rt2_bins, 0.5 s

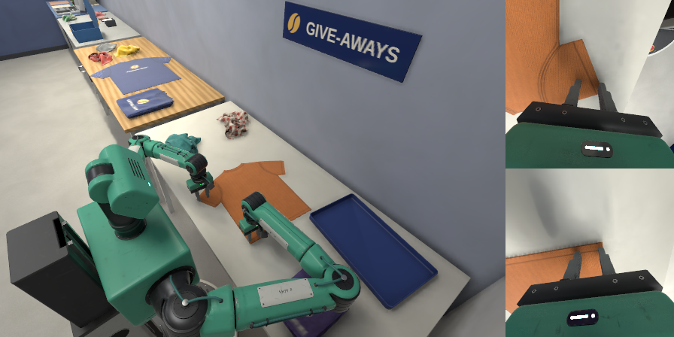R 429 -57 21, 0 0 -100, -99 10 0, 34. L 371 256 23, 0 0 -100, -99 10 0, 34. Base. Camera 71 -511 950, 45 57 -69, 79 -62 0

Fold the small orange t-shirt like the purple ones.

0 128 129 119 128 128 128 177 129 128 120 128 128 128 177 128 128 128
